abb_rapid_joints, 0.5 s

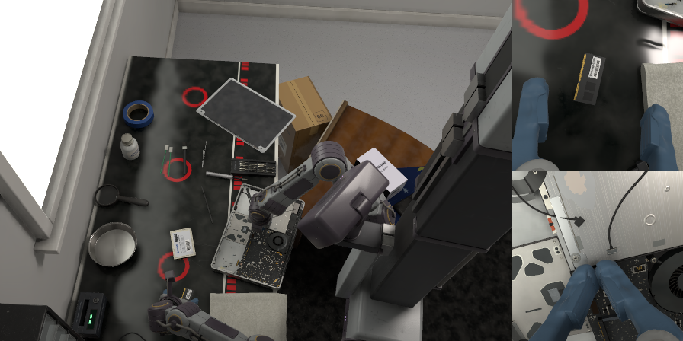R joints 144 8 18 114 27 -32 92, 369 -214 36, -1 -12 -99, -99 10 0, 0. L joints 112 9 43 44 28 -70 69, 542 95 108, -3 -55 -84, -100 7 0, 72. Torso joints 305. Base. Camera 301 486 1491, 7 -53 -85, -98 -20 4
T_ROB_R: MoveAbsJ [144.3,7.7,17.5,114.4,27.1,-31.7,91.8], vmax, fine, tool0;
T_ROB_R: g_MoveTo 0.0;
T_ROB_L: MoveAbsJ [111.9,9.0,42.8,43.6,27.8,-69.8,69.2], vmax, fine, tool0;
T_ROB_L: g_MoveTo 72.0;
Set_torso [304.9];
Set_base [0.0,0.0,0.0];

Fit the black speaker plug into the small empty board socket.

T_ROB_R: MoveAbsJ [147.9,8.5,11.4,117.4,23.0,-28.7,67.8], vmax, fine, tool0;
T_ROB_R: g_MoveTo 8.0;
